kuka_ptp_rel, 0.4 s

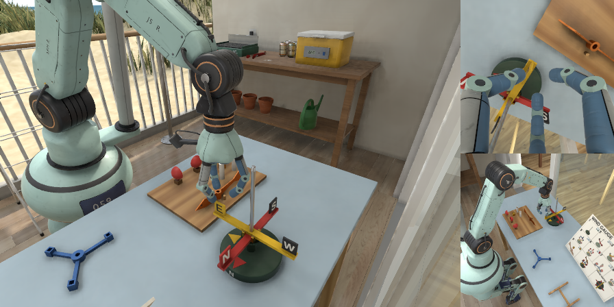R joints -12 16 100 -6 53 -75, 458 89 885, 1 -4 -100, -2 100 -4, 37, tips 0 -26 147, 23 13 147, -23 13 146. Torso joints 155. Base. Camera 758 -238 1240, -55 66 -51, 78 63 -2

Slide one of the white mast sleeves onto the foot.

PTP_REL {A1 -10.13, A2 -5.01, A3 7.85, A4 -1.18, A5 -2.17, A6 -0.14}
GRIP(36.8)
